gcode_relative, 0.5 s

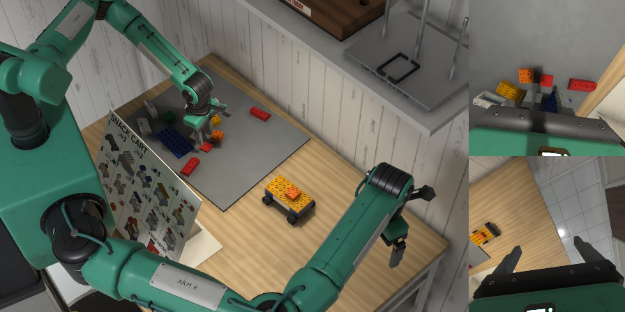R 655 -412 321, 0 0 -100, 0 -100 0, 110. L 502 263 66, 0 0 -100, -85 -52 0, 38. Base. Camera 116 -1002 1580, 22 59 -78, 90 -42 -6

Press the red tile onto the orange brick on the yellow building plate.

T1 G91 G1 X0.4 Y0.0 Z-0.3
T2 G91 G1 X0.3 Y-2.2 Z-43.9
